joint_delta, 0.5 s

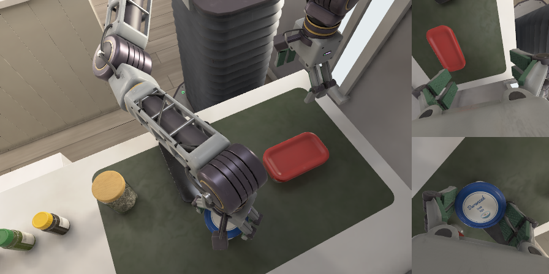R joints 66 32 -44 62 55 -106 71, 720 -351 133, 0 0 -100, -82 -57 0, 96. L joints 99 15 -89 90 -82 93 -15, 526 -61 220, 0 0 -100, -100 0 0, 112. Torso joints 330. Camera 824 -425 712, -45 18 -88, 42 91 -4

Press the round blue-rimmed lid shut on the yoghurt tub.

R491499499498497510499488 L500500500499500500500500
